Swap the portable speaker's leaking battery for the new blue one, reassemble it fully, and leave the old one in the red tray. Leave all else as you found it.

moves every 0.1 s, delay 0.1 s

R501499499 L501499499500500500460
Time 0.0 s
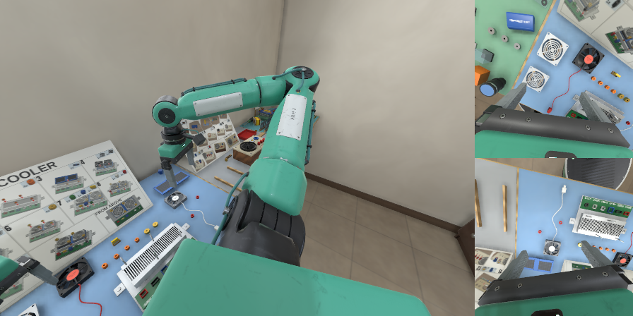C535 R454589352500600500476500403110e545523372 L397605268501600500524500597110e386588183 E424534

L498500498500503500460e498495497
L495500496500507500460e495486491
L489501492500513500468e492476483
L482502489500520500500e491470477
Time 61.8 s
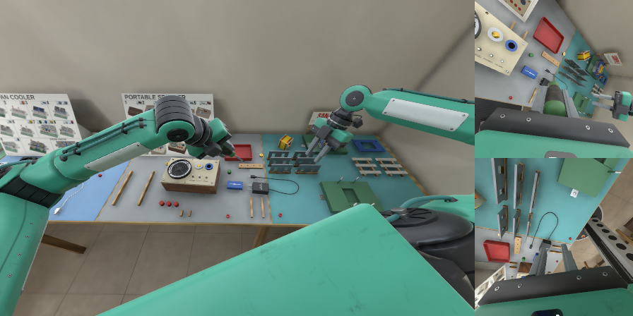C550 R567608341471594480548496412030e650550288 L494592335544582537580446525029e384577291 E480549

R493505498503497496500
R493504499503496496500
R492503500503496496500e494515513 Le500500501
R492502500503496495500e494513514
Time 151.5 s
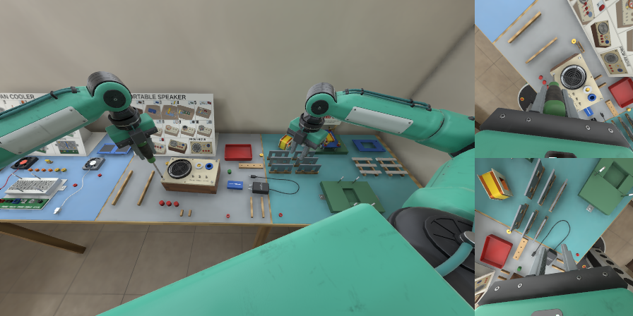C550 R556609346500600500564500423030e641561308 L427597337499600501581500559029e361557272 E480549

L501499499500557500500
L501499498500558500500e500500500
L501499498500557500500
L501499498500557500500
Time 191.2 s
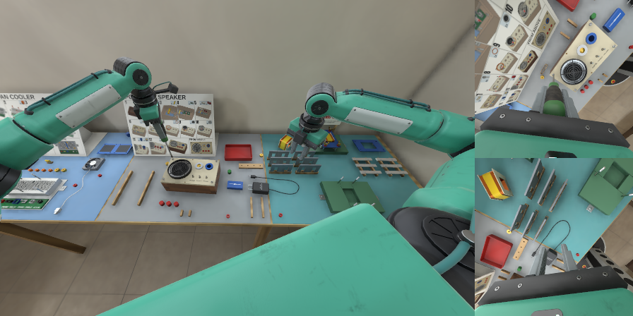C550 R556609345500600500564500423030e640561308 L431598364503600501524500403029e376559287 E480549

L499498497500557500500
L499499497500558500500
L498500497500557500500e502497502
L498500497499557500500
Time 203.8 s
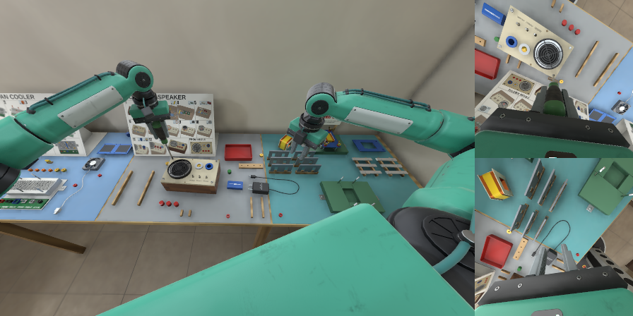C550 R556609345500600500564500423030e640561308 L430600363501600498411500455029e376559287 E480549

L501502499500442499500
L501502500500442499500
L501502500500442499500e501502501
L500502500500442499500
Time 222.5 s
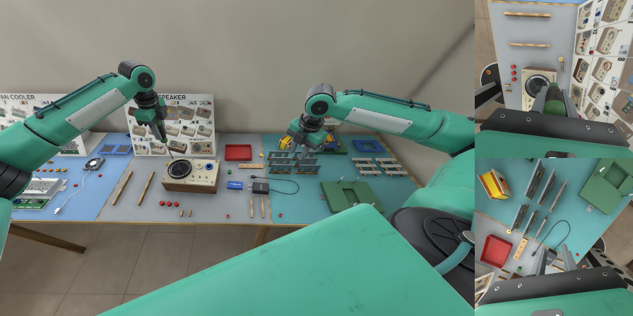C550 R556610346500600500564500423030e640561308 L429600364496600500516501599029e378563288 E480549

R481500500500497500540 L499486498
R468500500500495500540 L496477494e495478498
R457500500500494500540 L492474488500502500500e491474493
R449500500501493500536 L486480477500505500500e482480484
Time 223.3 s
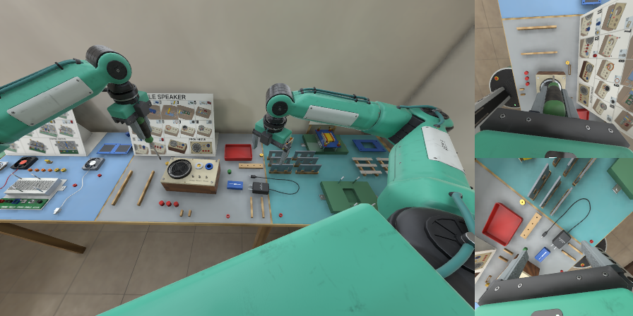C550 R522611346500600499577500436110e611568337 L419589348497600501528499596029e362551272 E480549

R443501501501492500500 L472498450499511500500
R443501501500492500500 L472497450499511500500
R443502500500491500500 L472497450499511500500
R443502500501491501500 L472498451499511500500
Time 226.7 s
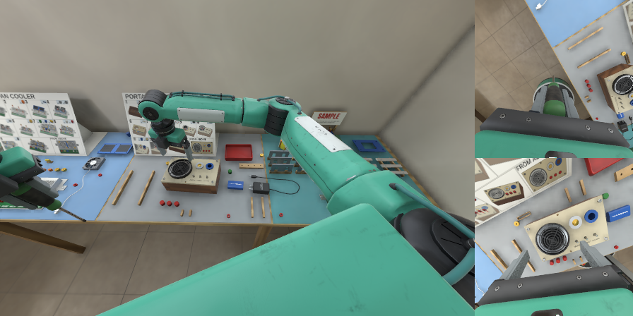C550 R442617349500600500596500473106e534570349 L387587291498600502567500574029e341554213 E480549

R498527497500500501500
R499522498
R500518498
R501515499
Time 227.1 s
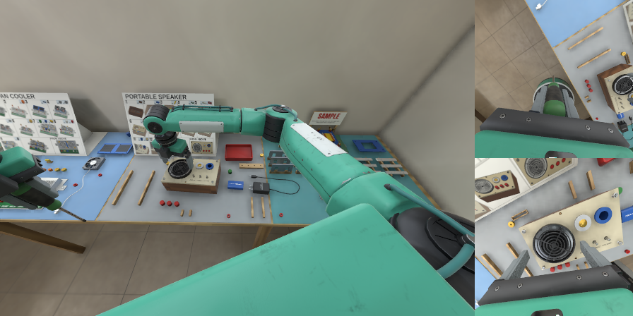C550 R440628348500600499596500473106e534576348 L387587291498600502567500574029e341554212 E480549

R502512500
R502510500
hold
R501501499
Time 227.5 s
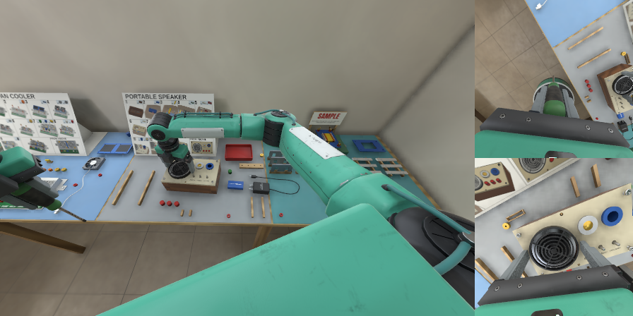C550 R440634348500600500596500473106e534579347 L387587291498600502567500574029e341554213 E480549

R501499499
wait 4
R501499499500500500497
R502499499500500500496
hold
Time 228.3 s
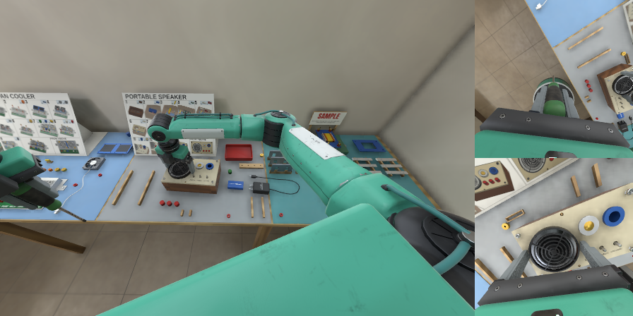C550 R440634348500600500596500473104e534580347 L387587291498600502567500574029e341554213 E480549

R502499500500500500497
R501499499
R501499499500500500497
hold
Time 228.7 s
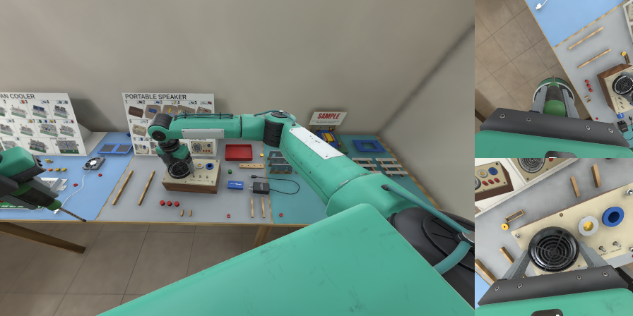C550 R441634348500600499596500473099e534580347 L387587291498600502567500574029e341554213 E480549

R501499499500500500497
hold
hold
R501499499500500500496
R501499499500500500509
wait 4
R501499500500500500506
hold
hold
R501498499
hold
R501497499
hold
R502496500
R502496500
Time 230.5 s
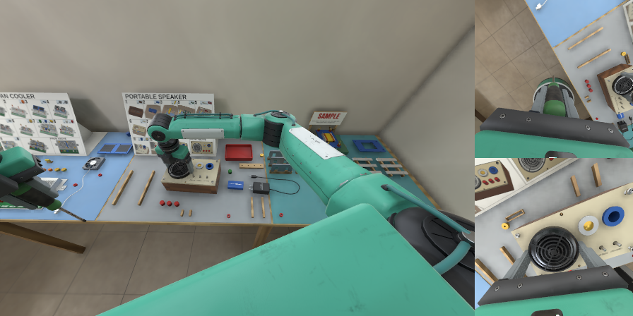C550 R440634348500600499596500473096e534580347 L387587291498600502567500574029e341554212 E480549

R502496499
R501495499
hold
R501494499
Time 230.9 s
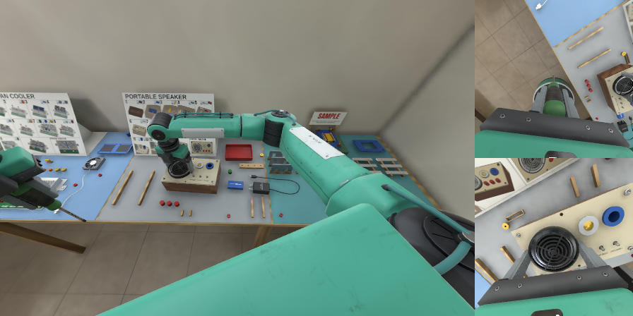C550 R441633348500600499596500473096e534579347 L387587291498600502567500574029e341554212 E480549

R501493499
R501494499
R501493500500500501500
R502491500
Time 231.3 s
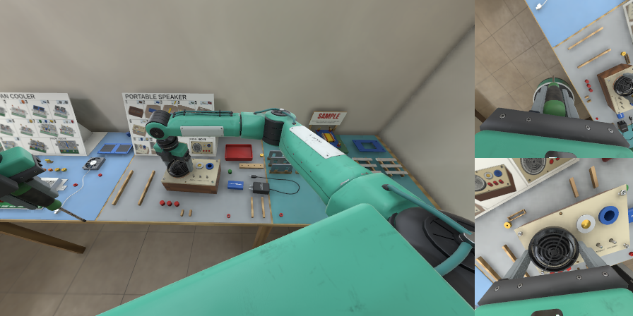C550 R440631348500600500596500473096e534578348 L387587291498600502567500574029e341554213 E480549

R502490499
R501492499
R501496499
hold
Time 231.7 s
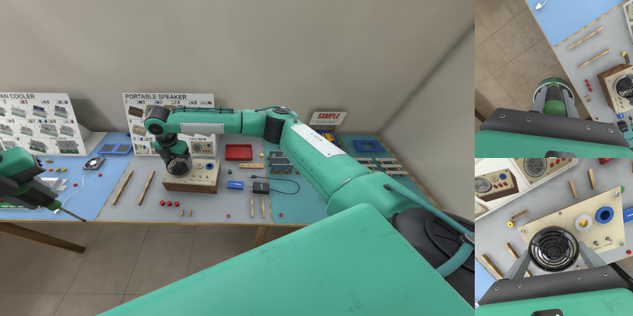C550 R440628348499600500596501473096e534577348 L387587291498600502567500574029e341554213 E480549

hold
R502501499
R502503499
R501504499
R501505500
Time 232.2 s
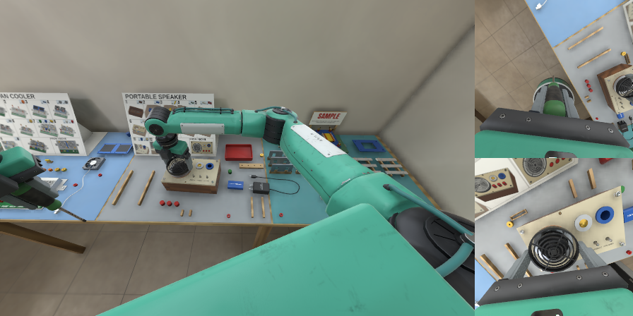C550 R441629348499600499596501473096e534577348 L387587291498600502567500574029e341554213 E480549

R502505500500499499500
R502505499
R501504499
R501504499
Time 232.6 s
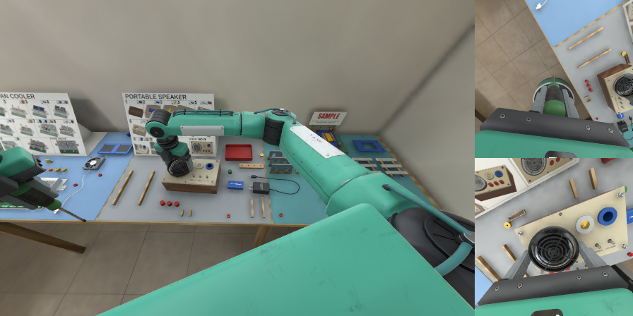C550 R441632348500600499597499474096e534579347 L387587291498600502567500574029e341554213 E480549

R501504500
R501505500
R502505500
R502505499
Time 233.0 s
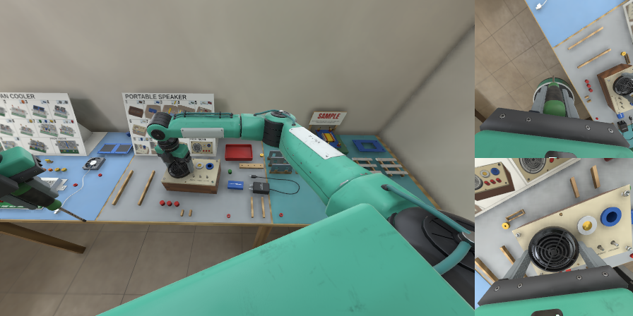C550 R441634348500600499597500474096e534580347 L387587291498600502567500574029e341554213 E480549

R502504499
R502505499
R502499499500500500500
hold
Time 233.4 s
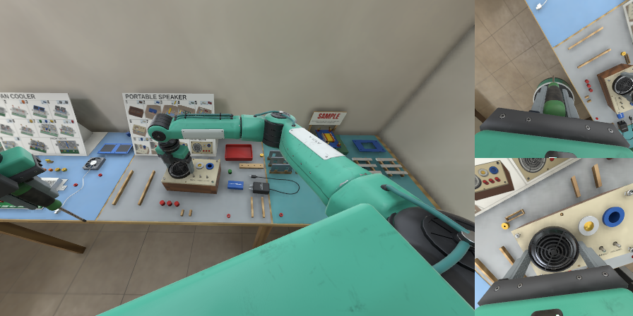C550 R440635348500600500596500474096e534580347 L387587292498600502567500574029e341554213 E480549

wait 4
R502498499
hold
hold
R501497499
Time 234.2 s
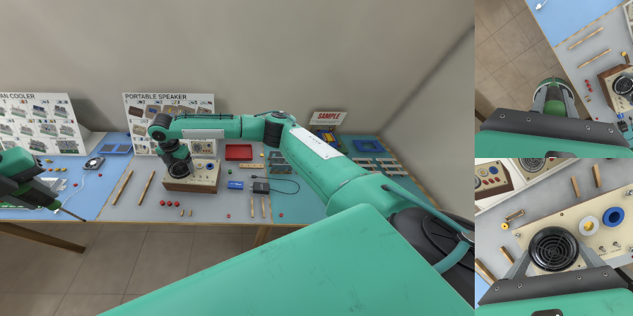C550 R441634348500600499596500474096e534580347 L387587291498600502567500574029e341554212 E480549

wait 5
R501496500
hold
hold
hold
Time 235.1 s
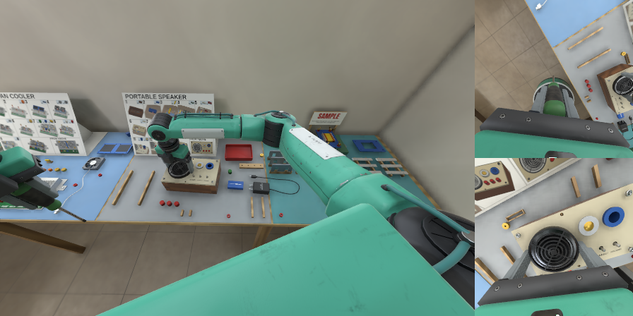C550 R441634348500600499597500474096e534580347 L387587291498600502567500574029e341554212 E480549

hold
R502497499
hold
hold
hold
hold
hold
R501497499
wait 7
R502497499
hold
R501497500
hold
hold
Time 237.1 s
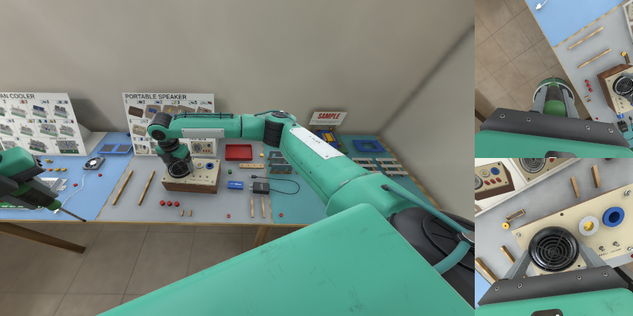C550 R441633348500600499596500474096e534580347 L387587291498600502567500574029e341554212 E480549

R502497499
hold
hold
R501497499
hold
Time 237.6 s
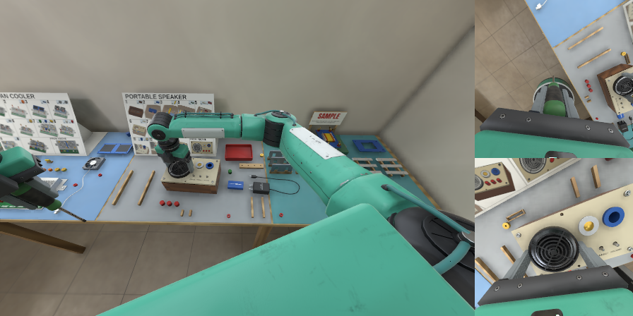C550 R441633348499600499596500474096e534580347 L387587291498600502567500574029e341554212 E480549

hold
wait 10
R502497499499500499500
hold
R501497499499500500500
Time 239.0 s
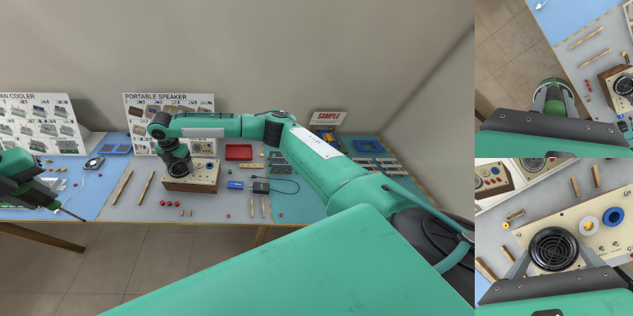C550 R441633348500600498597500474096e534580347 L387587291498600502567500574029e341554212 E480549

hold
hold
R502498499
hold
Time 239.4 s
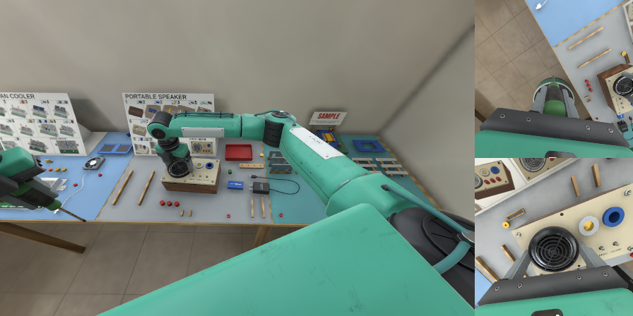C550 R440633348499600498597500474096e534580347 L387587291498600502567500574029e341554212 E480549

hold
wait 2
R501498500502500499500
R501499500
hold
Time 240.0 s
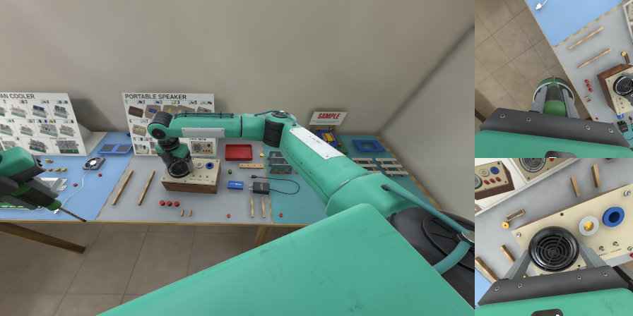C550 R440633348500600499597500474096e534580347 L387587291498600502567500574029e341554212 E480549

R502499499
R502499499
R502499499
R501499499
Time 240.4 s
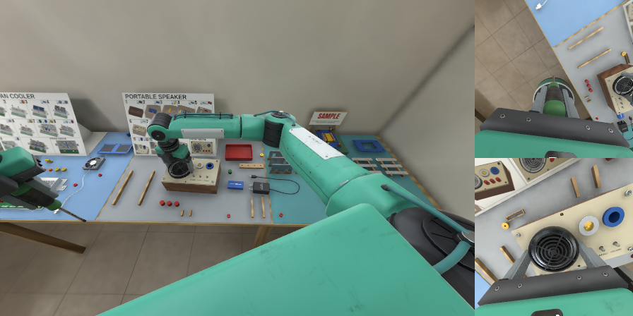C550 R441634348500600500597500474096e534580347 L387587291498600502567500574029e341554212 E480549

R501500499
hold
R502499500
hold
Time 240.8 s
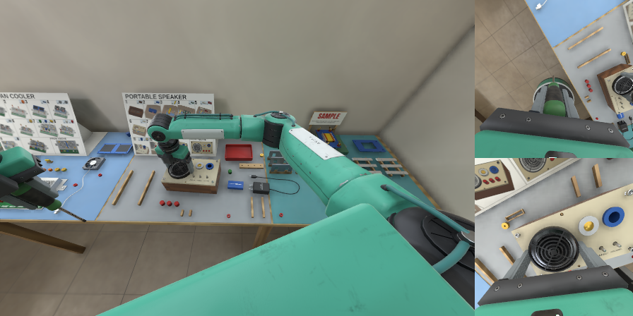C550 R441634348500600500597500474096e534580347 L387587291498600502567500574029e341554213 E480549

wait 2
R501499499500501500514 L505499502500505500500
L510499506500511500500
R502499500500500500500 L517499511500518500500
R502498500 L523499515500525500500
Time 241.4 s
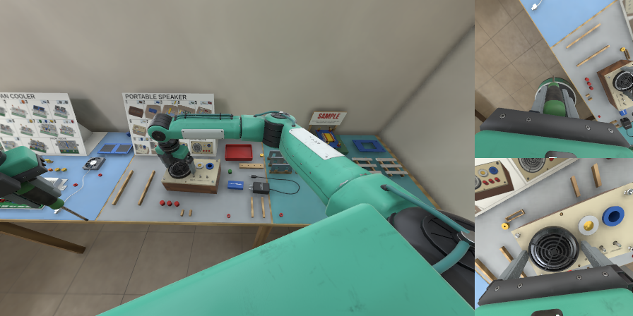C550 R440634348500600500596500473110e534580347 L388587293498600502573500568029e341554215 E480549

R501490499 L527499518500530500500
R501481499 L529498520500533500500
R505470499 L530498520501534500500
R512463499500502500500 L530499520501535500500e508500535
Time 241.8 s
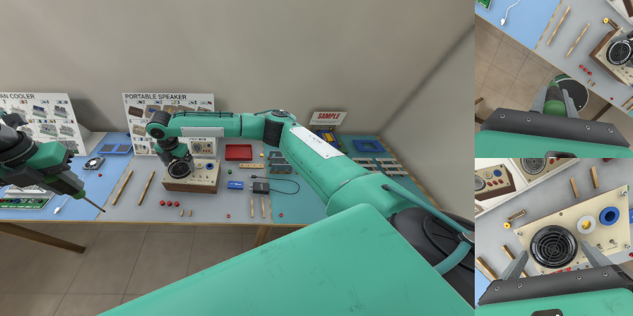C550 R441631348500600499596500473110e534579347 L399587300499600503595500532029e342554228 E480549

R525467498500504500500 L530499520500534500500e510499536
R539476498500506500500 L530499520500534500500e511498535
R551486499500507500500 L530499520500534500500e513502536
R557492498500508500500 L530499520500533500500e514504535
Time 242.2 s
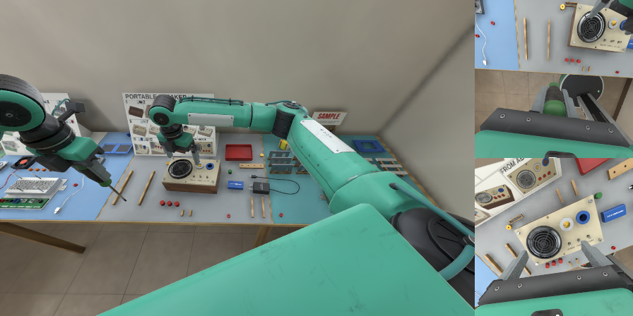C550 R451618348500600500595500468110e543573350 L412587309501600503598500480029e347554244 E480549

R559495498500509500500e530499501 L530499519500534500500e515502534
R560497497499509499500e556504498 L529500519501534500500e518501532
R561496498499509500500e560499495 L528499520501534500500
R562496498500509500500 L529499520500534500500
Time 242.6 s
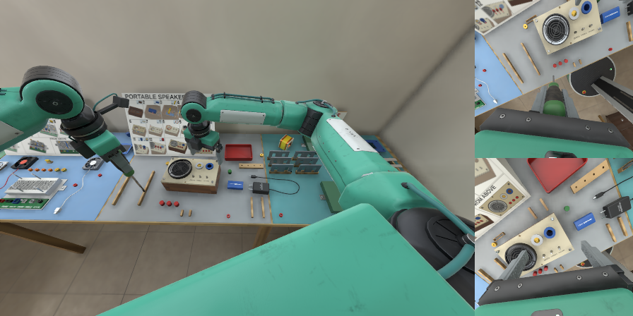C550 R475615347500600500590500457110e566573351 L424588318503600503576500435029e353555258 E480549

R561496498500509500500 L530499519500534500500
R560496498499509500500 L529499519501534500500
R560496497499509500500 L528499519501534500500
R560496497500509499500 L528499519500534500500
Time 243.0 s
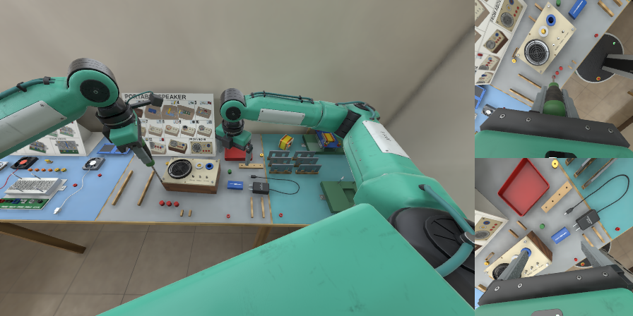C550 R500613347499600501583501445110e592572345 L436588327504600501534500406029e361555271 E480549

R559496498500509499500 L528499519500533500500e523491525
R560496498499509500500 L528500520501534500500e525483524
R560495497499509500500 L528499519501535500500e524488522
R558495497500509499500 L528499518501534500500e527497523
